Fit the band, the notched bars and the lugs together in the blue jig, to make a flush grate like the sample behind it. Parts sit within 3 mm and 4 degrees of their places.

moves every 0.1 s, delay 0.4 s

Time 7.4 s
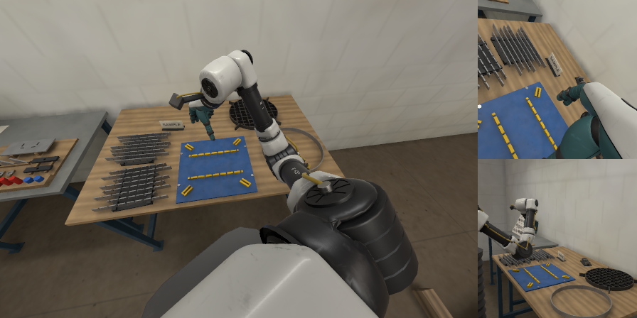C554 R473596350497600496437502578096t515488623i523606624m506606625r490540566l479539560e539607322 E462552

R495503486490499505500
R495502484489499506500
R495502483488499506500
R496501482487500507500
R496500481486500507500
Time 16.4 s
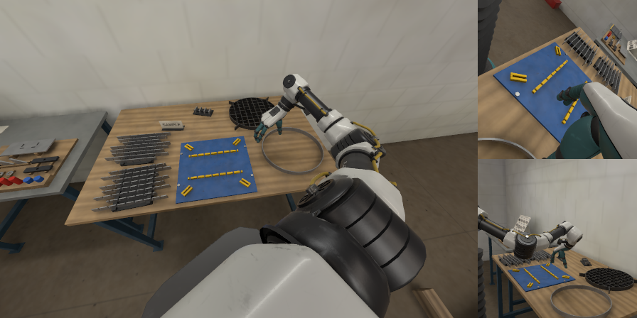C554 R539633380500600500407500463096t515488623i523606624m506606625r490540566l479539560e584587317 E462552

R501529501501500500500t500512500i500488500m500488500
R501535501t500513500i500487500m500488500
R502538502t500512500i500488500m500488500
R502537502t500511500i500488500m500488500
R501534501t500510500i500493500m500488500
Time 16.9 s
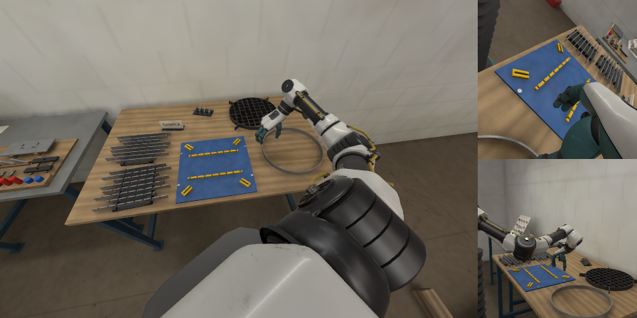C554 R539641380500600500407500463065t515506624i524585625m506588625r490540566l479539560e581592316 E462552

R500526500t500509500i500495500m500493500
R500517500t500503500i500497500m500495500
R500507499t500503500m500496500
Rt500502499i500498499m500498499
Rt501510498i499495499m500495498r500501498l500501498
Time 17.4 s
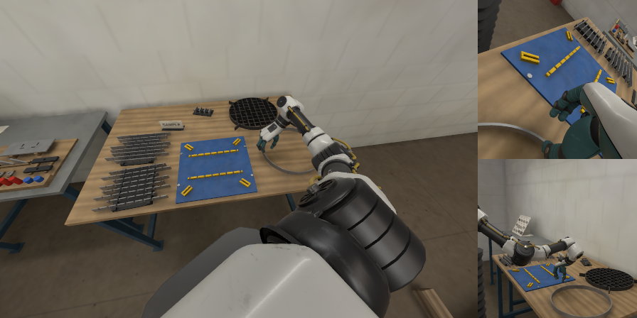C554 R540660382500600500407500462030t515524624i524568625m506570625r490540566l479539560e573601316 E462552

R500498499t500502500i500499500m500499500r500501500l501500500
Rt500506499i500497500m500497500r500500498l500500499
Rt499497501i500502501m500502501r500500501l500500501
R499500498
R499504498
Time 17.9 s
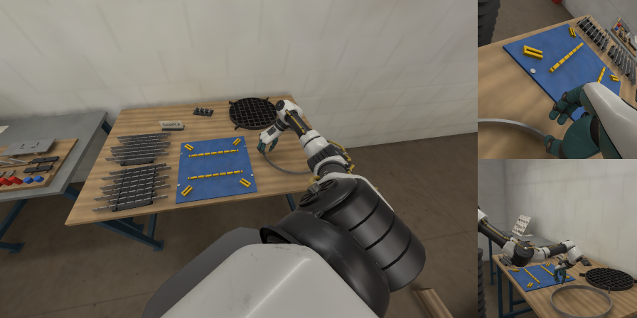C554 R540662382500600500407500462019t516530623i523564625m506565624r490540565l479539559e571602316 E462552

R500509499
R500515499
R499518499
R499520498
R499517498
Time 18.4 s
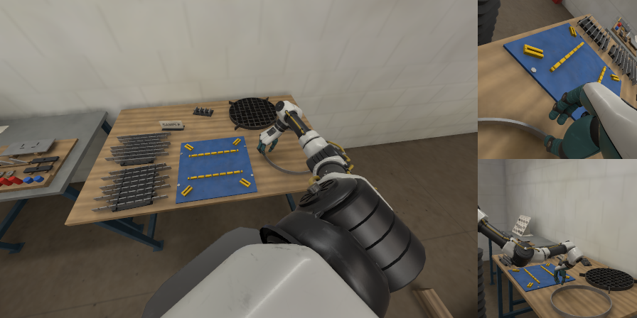C554 R540665382500600500407500462023t515528624i523566626m506566625r490540566l478539560e570603316 E462552

R500512498
R500507499
hold
hold
hold
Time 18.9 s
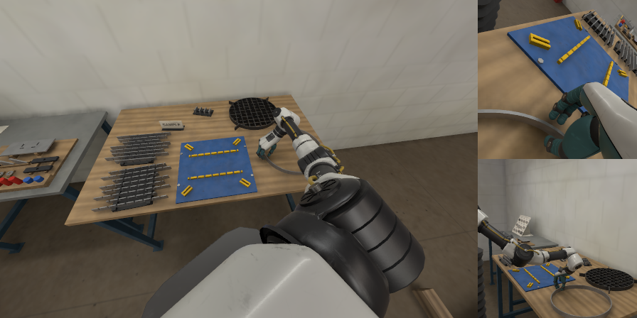C554 R540674382500600500407500462023t515528624i523566626m506566625r490540566l478539560e564605317 E462552

Rt500505500i500494500m500495500
hold
Rt500505500i500494500m500495500
Rt500504500i500494500m500495500
Rt500504500i500494500m500495500
Rt500504500i500493499m500495500
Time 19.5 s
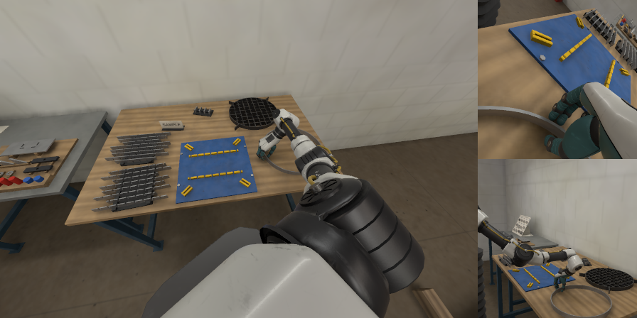C554 R540674382500600500407500462016t515531624i523561626m506563625r490540566l478539560e563606318 E462552

Rt500504500i500494499m500495500
Rt500504500i500498500m500495500
Rt500505500m500495500
R500498498t500505498i499496498m500498498
Rt501513495i498491497m500494496r500500497l500500498
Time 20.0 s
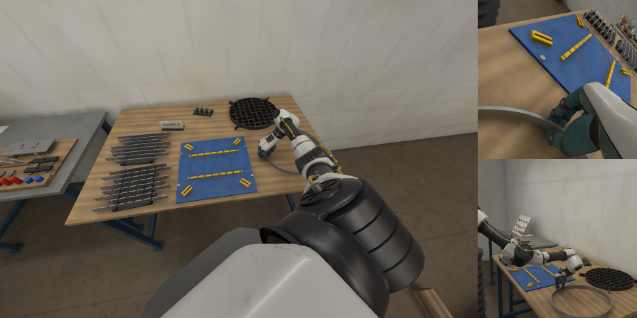C554 R540674382500600500407500462003t515537624i524554626m506555625r490540566l478539560e563606318 E462552

Rt502520491i497488495m499490494l501500497
Rt503521491i497487495r500500497
Rt503521491m499489495r500500497l501501498
Rr500500497l500500498
Rr500500497l500500498
Rr500500497l500500498
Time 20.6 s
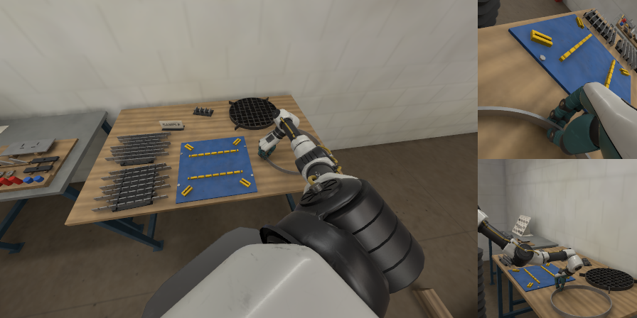C554 R540674382500600500407500462000t515540624i524553626m506553625r490540563l479539557e563606317 E462552

R500497498
R501493498500499501500r500501497l500501498
R501488498500499502500
R502479500499500504500
R503471500498500506500t502522491r499501499l500501498
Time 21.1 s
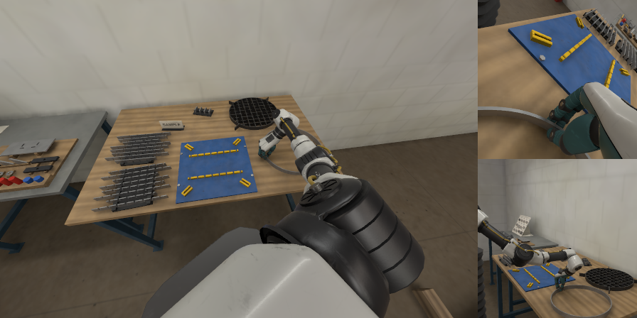C554 R540674382500600500407500463000t515539624i525552626m507553625r491540559l479540554e563606317 E462552

R504463500497500507500
R503459499496500509500
R499457497496500510500r500502499
R494456496496500510500
R491458494496500509500
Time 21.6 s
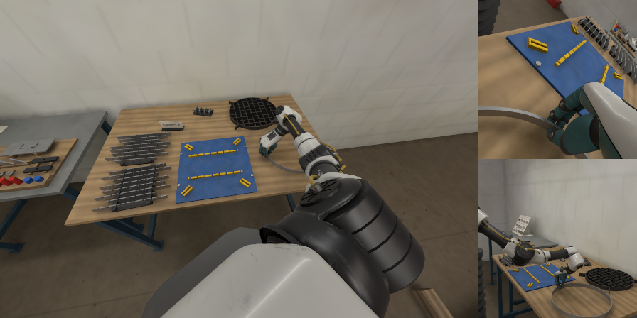C554 R541667382493600498408493462000t515539624i525552626m507553625r490542557l478541551e568602318 E462552

R489460494496500509500
R489464493497500509500
R490470494497500507500
R492478494498500505500
R494484496498500504500
